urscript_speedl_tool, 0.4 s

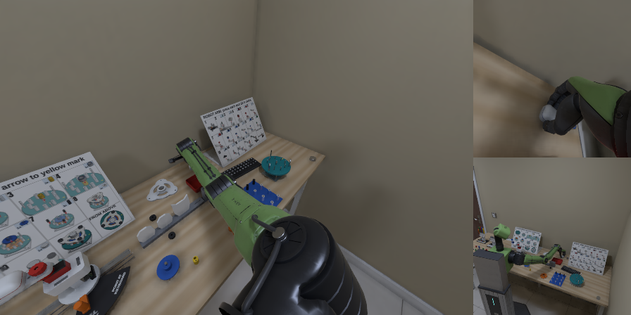R -247 573 663, 15 98 9, -47 -1 88, 29, tips 15 24 124, 24 68 125, 6 68 125, -10 40 61. Base. Head -55 38. Camera 589, 0 61 79, 100 0 0

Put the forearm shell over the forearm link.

speedl(in_tool([-0.002, 0.000, -0.021, 0.00, 0.00, 0.00]), a=5)
rq_move(216)
set_thumb([0.000, 0.000, 0.000])
set_index([0.000, 0.000, 0.000])
set_middle([0.000, 0.000, 0.000])
set_ring([0.000, 0.003, -0.008])
set_base([0.000, 0.000, 0.000])
set_head([0.00, 0.00])
